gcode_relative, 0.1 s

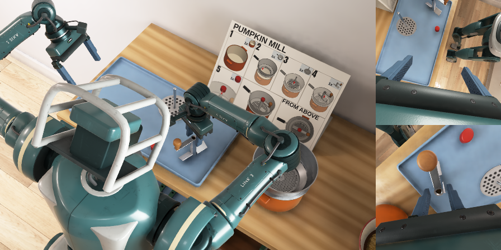R 416 -3 104, 0 0 -100, 34 94 0, 37. L 322 332 286, 4 -50 -87, -100 -8 0, 109. Base. Camera -339 -432 1393, 50 30 -82, 56 -83 3

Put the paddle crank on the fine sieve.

T1 G91 G1 X0.4 Y-0.1 Z-5.4 A-0.2 B0.1 C0.0 S33.6
